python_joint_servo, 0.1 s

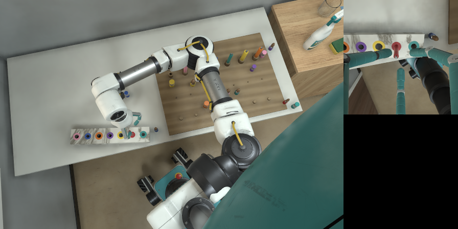R joints 79 26 -80 111 -97 100 60, 380 2 156, -3 -2 -100, -92 -40 4, 37, tips 0 -25 199, 22 13 200, -22 13 200. Torso joints 384. Base. Camera 91 1 1212, 20 -16 -97, -62 -79 0
arm.servo_j([1.374, 0.461, -1.393, 1.942, -1.699, 1.738, 1.044])
arm.gripper.move(0.037)
arm.move_thumb(0.000, -0.025, 0.199)
arm.move_index(0.022, 0.013, 0.200)
arm.move_middle(-0.022, 0.013, 0.200)
torso.move(0.384)
base.move(0.000, 0.000, 0.000)

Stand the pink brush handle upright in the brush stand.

arm.servo_j([1.380, 0.605, -1.368, 1.983, -1.675, 1.740, 0.942])
arm.gripper.move(0.043)
arm.move_thumb(0.000, -0.028, 0.199)
arm.move_index(0.024, 0.014, 0.200)
arm.move_middle(-0.024, 0.014, 0.200)
base.move(0.000, 0.000, 0.001)
